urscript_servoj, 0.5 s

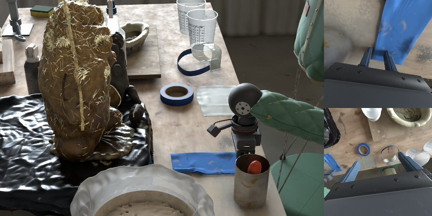R joints 114 20 -88 95 113 -98 77, 703 81 352, 0 0 -100, 0 -100 0, 110. L joints -28 71 35 121 78 -103 18, 503 635 16, 0 1 -100, -3 -100 -1, 34. Torso joints 519. Camera 761 1794 911, -3 -86 -52, -100 5 -1
servoj([1.9828, 0.3536, -1.5294, 1.6522, 1.9698, -1.7136, 1.3360]) # right
rq_move(0) # right
servoj([-0.4837, 1.2478, 0.6129, 2.1168, 1.3594, -1.8055, 0.3229]) # left
rq_move(176) # left
set_torso([0.519])

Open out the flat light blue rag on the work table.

servoj([-0.4849, 1.2455, 0.6117, 2.1158, 1.3572, -1.8039, 0.3204]) # left
rq_move(245) # left
